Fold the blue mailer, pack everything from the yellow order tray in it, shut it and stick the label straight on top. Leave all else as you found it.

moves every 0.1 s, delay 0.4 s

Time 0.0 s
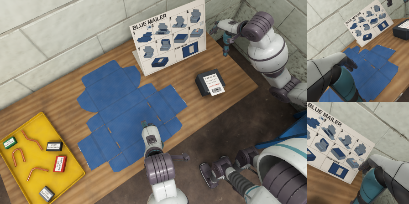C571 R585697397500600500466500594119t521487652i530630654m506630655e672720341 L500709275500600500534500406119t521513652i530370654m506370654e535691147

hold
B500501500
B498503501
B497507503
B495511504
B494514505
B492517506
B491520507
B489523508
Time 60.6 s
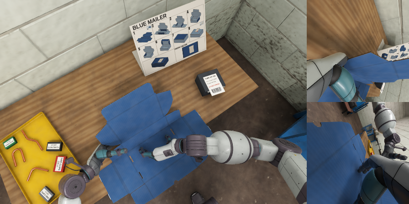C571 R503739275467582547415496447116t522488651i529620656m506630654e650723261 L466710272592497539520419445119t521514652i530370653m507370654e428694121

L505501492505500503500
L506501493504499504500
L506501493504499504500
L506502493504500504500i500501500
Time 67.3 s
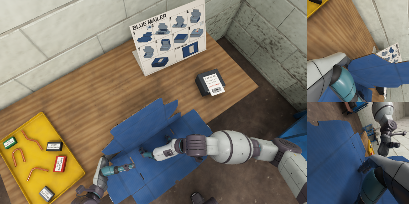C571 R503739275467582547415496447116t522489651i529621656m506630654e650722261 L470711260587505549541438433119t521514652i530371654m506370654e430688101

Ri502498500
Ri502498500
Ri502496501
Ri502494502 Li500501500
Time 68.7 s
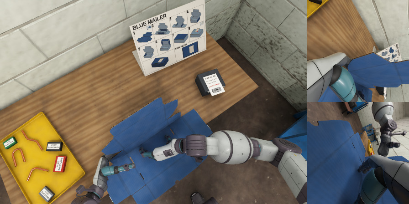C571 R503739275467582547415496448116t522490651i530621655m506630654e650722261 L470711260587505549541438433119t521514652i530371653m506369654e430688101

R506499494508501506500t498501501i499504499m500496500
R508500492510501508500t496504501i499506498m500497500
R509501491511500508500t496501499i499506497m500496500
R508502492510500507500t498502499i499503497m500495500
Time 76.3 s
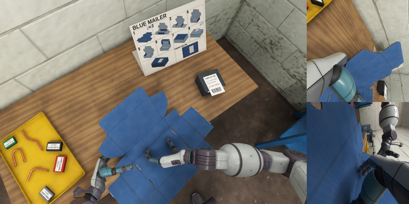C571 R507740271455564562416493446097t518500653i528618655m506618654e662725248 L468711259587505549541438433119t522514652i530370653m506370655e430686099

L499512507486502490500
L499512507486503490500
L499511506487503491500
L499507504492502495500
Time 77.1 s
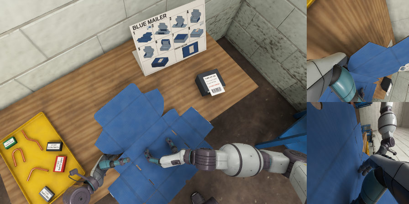C571 R507740271455564562416493446097t518500653i528618655m506618654e662725248 L468718263590499543521413455119t522514652i530370653m506370655e428690111

L498502505493499500500
L496503509486499499500
L495503512484499499500
L496503512485499499500e491492524
L496503511485499500500
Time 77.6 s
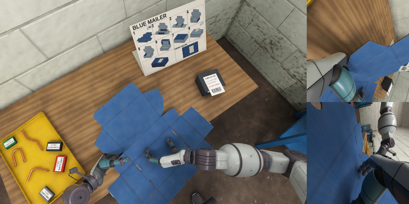C571 R507740271455564562416493446097t518500653i528618655m506618654e662725248 L468718263590500543521413455119t522514652i530370653m506370655e428690111

L495503511484499500500
L496503512484499499500
L496502512486499499500
L498502508491500500500
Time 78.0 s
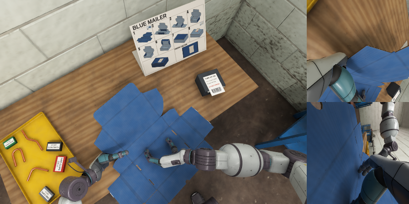C571 R507740271455564562416494446097t518500653i528618655m506618654e662725248 L466720267590507544520405474119t522514652i530370653m506370655e424687120

L499501503
hold
hold
hold
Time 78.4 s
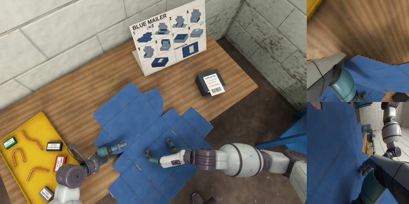C571 R507740271455564562416494446097t518500653i528618655m506618654e662725248 L464721272589516543519402497119t522514652i530370653m506370655e422686131

L493499495
R500503501 L485498490
R500502501 L480498487
L480498488
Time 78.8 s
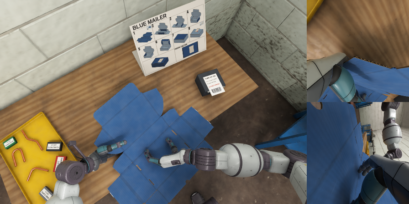C571 R507740271455564562416494446098t518500653i528618655m506618654e662725248 L464722272589517542519402500119t522514652i530370653m506370655e422685133

R500501501 L479498488
L477499488
L473499487
R500500500 L471499487
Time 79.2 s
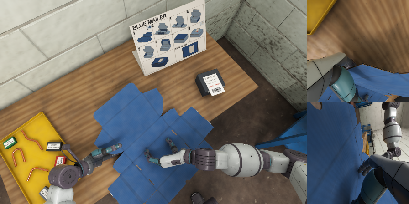C571 R507740271455564562416494446098t518500653i529618655m506618654e662725248 L457721268589517542519402500119t522514652i530370653m506370655e421683130

L469498487
R500499501 L468498487
Rt502499500 L469497487
R500499500 L472498488e496490494
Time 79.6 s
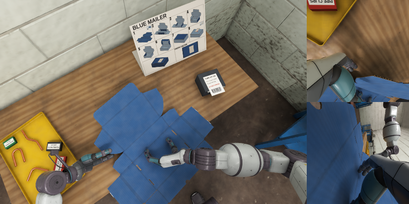C571 R507740271456564562416494446098t519500653i529618655m506618654e662725248 L447720263589517542519402500119t522514652i530370653m506370655e420680125

Rt501499500 L482499493
Rt501499500
hold
hold
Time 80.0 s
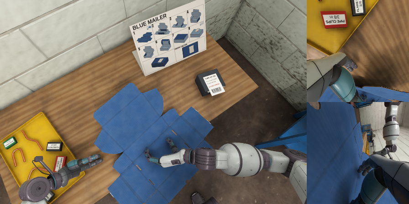C571 R507739271456565562416494447099t520499653i530618655m506618654e662724248 L433719257589517542519402500119t522514652i530370653m506370655e419677122

L500500500
hold
hold
R496500504 L500502501t500495501i500505501m500502500
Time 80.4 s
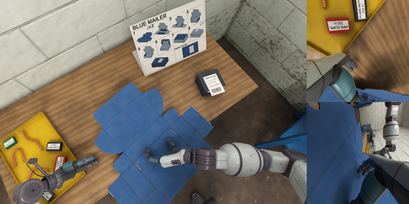C571 R507739271456565562416494447099t521498653i530618655m506618654e662725248 L430719256589517542519402500119t522514652i530370653m506370655e418675121

R493500507 L499503501t500494501i500507501m500505500
R492500508500499500500 L498503502t500491501i500508501m500509500
R493501508 L498503502t500492501i500506500m500506500
R493500508e493501503 L499503502t500494500i500505500m500506500
R493500507 L499503502t499494500i500506500m500506500
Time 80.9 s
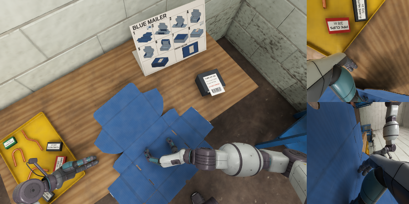C571 R506739271456564562416494447100t521498653i530618655m506618654e661725249 L430719256589517542519402500119t522513652i530371654m506370655e418676121

R492500506 L498502502i500505500m500508500
R492501507 L498503502t500494500i500506500m500510500
R492500507i500501500 L498503502t500492500i500507500m500511500
R493500507 L499502502t500489500i500509500m500511500
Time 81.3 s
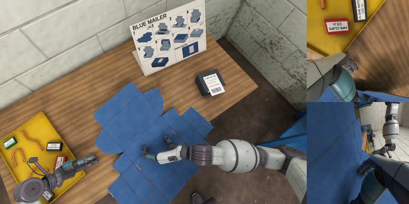C571 R503739275455564562416494446100t521498653i530618655m506618654e658725252 L430720257589517542519402500103t522503653i530381655m506378654e418676122

R493500507i501501500 L499502501t500488500i500511500m500511500
R492500507 L499503501t500489500i500511500m500505500
R492500508 L498503502t500490500i500511500m500505500
R492500508 L498502503t500491500i500505500m500506500
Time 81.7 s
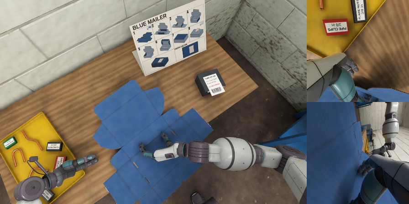C571 R500739278455564562416494446100t521498653i529618655m506618654e655725253 L429721258589517542519402500087t521496653i530388655m506389654e418677123

R492500508i500499500 L498502502t500491500i500505500m500509500
R492500507 L499503502t500491500i500506500m500511500
R493501507 L499503502t500491500i500509500m500511500
R493501507 L499502502t500491500i500511500m500511500
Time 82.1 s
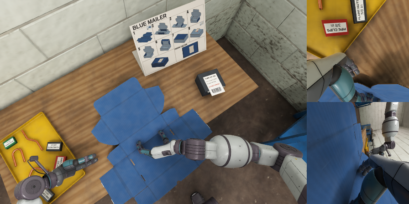C571 R496739281455564562416494446100t521498653i530619655m506618654e651725256 L428723259589517542519402500059t521481653i530403655m506400655e418678125

R492500508 L498502502t500491500i500511500m500511500
R492500507 L498502503t500497500i500505500m500505500
R495501504 L499502502t500497500i500505500m500504500
Lt500501500i500501500m500501500
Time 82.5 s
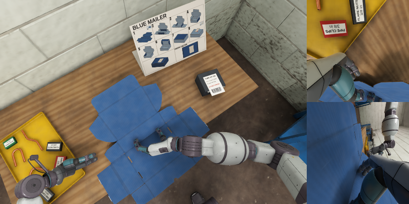C571 R493739284455565562416494446100t521498653i530618655m506618654e647725258 L428724259589517542519402500039t521471653i530411655m506413655e419679126

Lt501494499i500506499m500503499
Lt500499500i500502500m499501500
R500500500 L499500503t500496500i500503500m499502500
R503497497 L497501515497501496500t500497499i500502499
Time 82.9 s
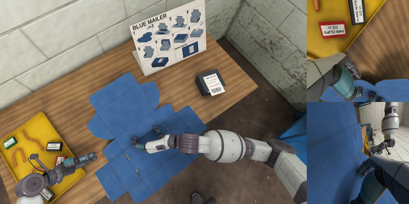C571 R490739287455565562416494446100t521498653i530618655m506618654e645725260 L427724260589517542519402500025t521465653i530419655m506420655e419679126

R506494492t500501500i500499500m500499500 L496502529493503492500t501489497i500507498m500505499
R508495485501500501500 L496503537491505491500t500499500i500502500m500503500
R511498480503500503500t500502500i500498500m500498500 L496502538491506491500t500501501i500499501m500501500
R513499474504500504500t500504500i500498500 L497501537492505491500t500494499i500503499m501502499
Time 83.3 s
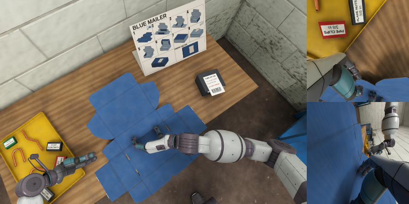C571 R490739286455564562416494446100t521498653i530618655m506618654e646725260 L427724261589517542519402500019t522462653i530423655m505422655e419680130

R514500470505500503500t500508501i500495501m500497500 L498501536492505491500t499501501i500501501m500503500
R514500470505500503500t500501500i500499500m500499500 L497501535492505491500t499498501i500503501m500504501
R515501472505500504500t500501500i500499500m500498500e520508467 L498502535492504492500t499500501m500503501
R515500472505500504500t500501500m500499500 L509503532495503495500t500495499i500503499m500501499
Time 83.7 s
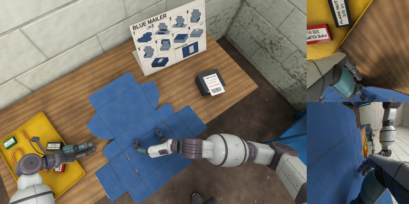C571 R494737281454562563416493446098t521499653i530617655m506617654e649726255 L425725274593510535507401510012t522458652i530426654m505426654e420683150

R513500472505500504500t500506500i500497500m500498500 L522504528t501487496i500508497m500504498
R509502480t500501500i499500500m500499500 L527503525t500500501i500501500m500499500
R504505490t500498500i500499500 L526503524t500503501m500500501e508501514
R501506498i500501500 L525504525
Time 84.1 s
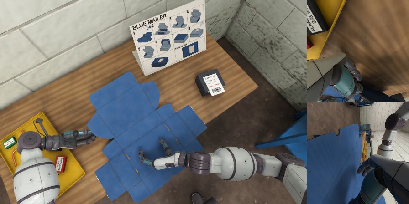C571 R500737268451555568416493445091t521503653i530614655m506615654e657730243 L424725289596500529494403521007t521456653i530428655m506429655e427680180

R500508500 L525505526
R500508501 L526504526
R500506500 L524503523
R500504500 L515502514
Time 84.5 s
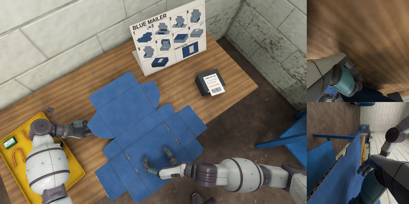C571 R504737260449550570417493445088t521505654i530613655m506614654e662731233 L434726300596499527493403523001t521452653i530431654m506430654e432680190

R500503500t502499500
R500502500500499500500
Rt504498500
R500502500500500500500
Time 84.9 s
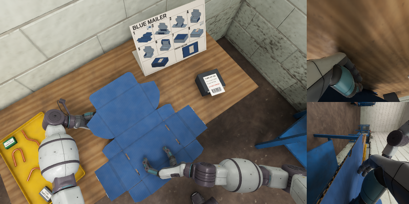C571 R504740260449550570417493445090t520503653i529613655m506614654e663731232 L445728311596500527493403523004t521454653i530430655m506430655e437681198

Rt505499500i502500500
hold
L501500499
Rt505499500 L506501493
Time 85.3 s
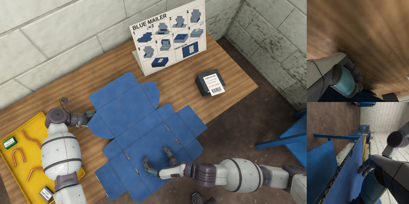C571 R504740260449550570417493445090t519503653i529613655m506614654e663731232 L446728312596500527493403523004t521454653i530430655m506430655e438682199

Rt506499500 L512501486
L515500481
L515500480
Rt506499500 L515501480e491508471
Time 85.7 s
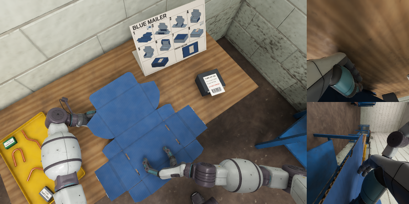C571 R504740260449549570417493445090t520503653i529613655m506614654e663731232 L446728312596500527493403523004t521454653i530430655m506430655e438682199

Rt506500500 L517502481
Rt506502500 L518503481
Rt506503501 L518504481
Rt506504501 L518504480
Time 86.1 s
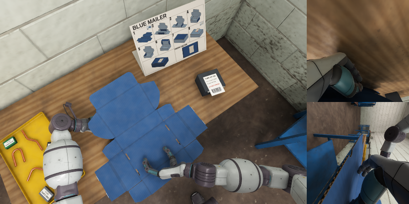C571 R504740260449549570417493445092t520501653i530613655m506614654e663731232 L452728304596500527494403523004t521454653i530430655m506430655e434687187

L518503481
Rt506505501 L517501486504498500500
Rt507505501 L515498493509499502500
Rt507506501i502500499 L513496496511499502500
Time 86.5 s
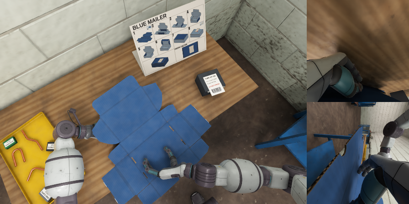C571 R504740260449549570417493445094t521499653i530613655m506614654e663731231 L459729295597501526494403524004t521454653i530430655m506430655e431691174

L513495497512498502500
Ri501501500 L513496497513498504500
Rt507506501 L513497497513498505500
L514497497513499505500
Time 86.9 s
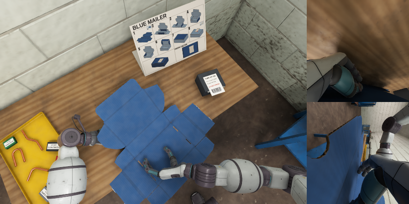C571 R504740260449549571417493445093t521500653i530613655m506614654e663731231 L465727289597501526497402517004t521454653i530430655m506430655e430693165

L514498497512498506500
L514499496511498507500
L515499496511498507500
L515499496511497507500e497501478
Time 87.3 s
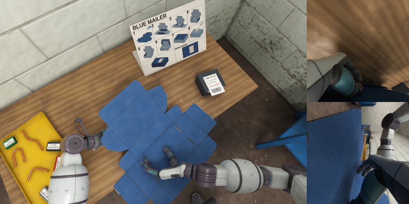C571 R504740260449549571417493445091t521502653i530613654m506614654e663731231 L468725288597503526502400503004t521454653i530430655m506430655e429694159

L516500496510497508500
L516500495510497508500
Rt506505501 L517500495510497508500
L516502495508495510500
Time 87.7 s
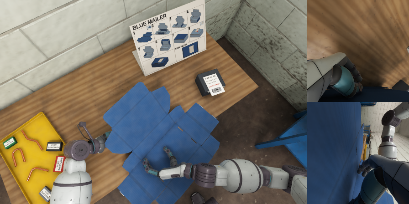C571 R504740260449549571417493445091t521502653i530613654m506614654e663731231 L473723286596510525513402488004t521454653i530430655m506430655e428694153

Ri500501500 L515504493506494511500
L517507492506493511500
Ri500503500 L518509493508492511500
Ri501502500 L514503493508493512500
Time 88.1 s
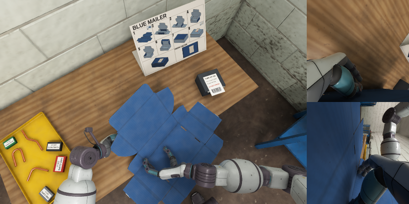C571 R504740260449549571417494445090t521502653i530613655m506614654e663731232 L478721283594520528528407475004t521454653i530430655m506430655e425692145

Rt507503500i501502500 L511502492505494512500
L510503493504495513500
Rt507502500 L510505494503497514500
Ri501500500 L509505495502498514500t500500501
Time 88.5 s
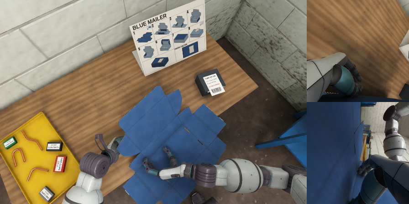C571 R504740260449549571417493445089t521504654i529613655m506614654e663731232 L482723281588533535543414472004t522454653i530430655m506430655e425692141

Rt507501500i500499500 L509506495502498514500
L509506495501499514500
Ri500499500 L509507495500500515500
Rm500501501 L510507496500500515500t499501500
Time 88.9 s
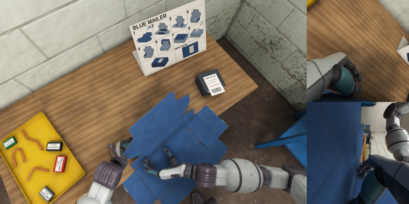C571 R504740260449549571417493445089t521504653i530615655m506613654e663731232 L486724277579545542559425470004t522454653i530430655m506430655e425691136

Rt507503501 L510507497499500514500
L507506499499500510500
Rm500501500 Le500500507
Lt499501499
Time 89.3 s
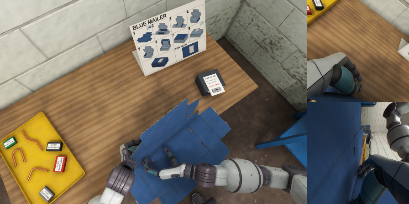C571 R504740260449549571417494445091t521502653i530614655m506613654e663731232 L489726274569558544572439468003t522454654i530430655m506430655e426693137

Rt507505501
L500504502
L497503503
Rt507506501 L494502504
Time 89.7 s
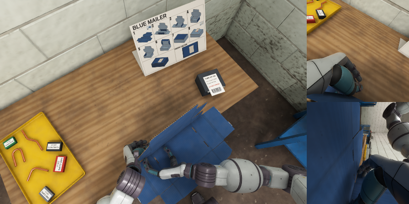C571 R504740260449549571417494445092t521501653i530613655m506613655e663731232 L491728273562565544579448467004t522454654i530430655m506430655e426693138

L492501505t499501500
L491500505
L491500504t499501501
Rm500499500 L491500504500500500500
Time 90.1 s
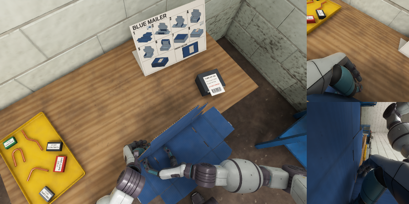C571 R504740260449549571417494445092t521501653i530613655m506614655e663731232 L490728273561566544579448467004t522454653i530430655m506430655e426693139

Rt507506501i501500501 L488500505501500496500
L485500507503499492500t500499500
Rt507506500i501500500 L483500508504499490500
Rt502504501i500499500 L482501509504499490500
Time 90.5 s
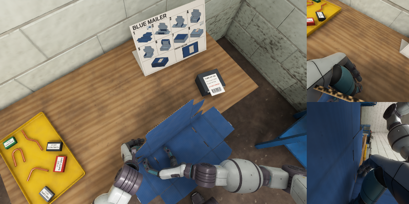C571 R504740260450549571417494445092t521502653i530614654m506614655e663731232 L487728275560567543580449468005t521456653i530430655m506430655e425692140

Rt501507501i500496500m500498500 L480501509504499489500t501499500
Rt500512500i500492500m500495499 L479500509504499489500
Rt501510500i500494500m500496499 L480499508504499489500e497494492
Rm500498500 L481499508505499489500
